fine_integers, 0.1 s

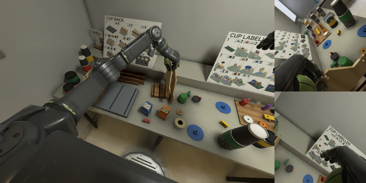R 476 -242 432, 0 0 -100, 100 0 0, 96, tips 15 -12 123, 21 106 124, 4 106 125, -13 107 122, -28 104 102. L 617 6 195, 12 -13 -98, 2 99 -12, 0, tips 16 -40 124, 22 -56 126, 2 -52 125, -12 -49 121, -28 -51 109. Base. Head 20 52. Camera 95 24 607, 58 21 -79, 34 -94 0
47562,-24236,43247,-22197,-22202,13,9600,1495,-1195,12309,2111,10564,12424,395,10617,12530,-1254,10667,12163,-2815,10435,10223,61725,588,19543,217,30136,-1886,0,1615,-4024,12370,2152,-5630,12576,243,-5241,12478,-1215,-4940,12139,-2751,-5149,10904,0,0,0,3507,9076

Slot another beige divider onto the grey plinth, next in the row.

47556,-24232,43248,-22209,-22212,15,9600,1493,-1193,12310,2112,10562,12425,393,10616,12531,-1256,10666,12164,-2816,10434,10224,61511,2288,20814,417,30188,-1911,0,1940,-7542,10366,1909,-3239,11378,429,-4277,11986,-1140,-4514,11931,-2748,-5182,10903,-1,2,-1,3487,9070
